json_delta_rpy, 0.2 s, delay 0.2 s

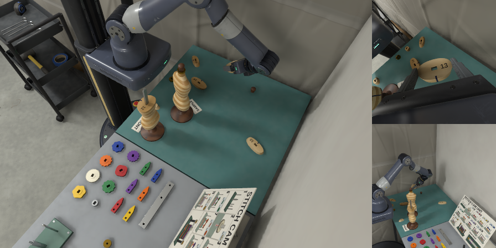R 465 205 160, -61 36 -70, 51 86 0, 84. Base. Camera 727 -592 986, -28 44 -85, 84 55 1

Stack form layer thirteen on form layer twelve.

{"arm": {"position": {"x": -9.1, "y": -40.6, "z": 37.8}, "rotation": {"roll": 0.1, "pitch": -0.1, "yaw": -10.5}, "grip": 0.71}}
